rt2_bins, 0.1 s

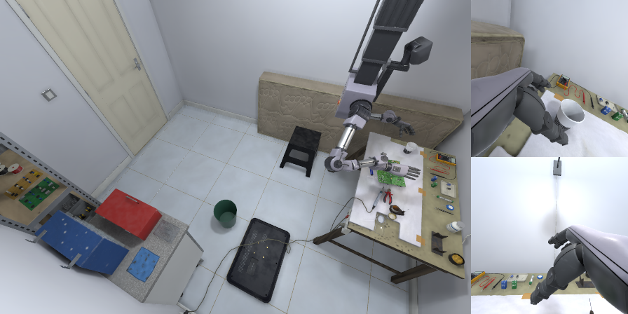R 458 -281 195, 67 47 -58, 74 -35 58, 96, tips 15 -12 123, 26 105 124, 5 106 125, -16 106 122, -40 102 103. L 530 237 53, 48 -66 -58, -81 -59 -1, 96, tips 15 10 124, 26 -103 125, 5 -104 125, -16 -104 122, -39 -101 104. Base. Camera -179 -1428 1419, -31 52 -80, 90 43 -7

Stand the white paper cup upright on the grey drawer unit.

0 128 128 128 128 128 128 0 128 128 128 128 128 128 128 128 128 128 128 128 128 128 128 134 122 122 128 128 128 6 128 127 128 128 128 128 128 128 128 128 129 128 128 128 128 128 128 128
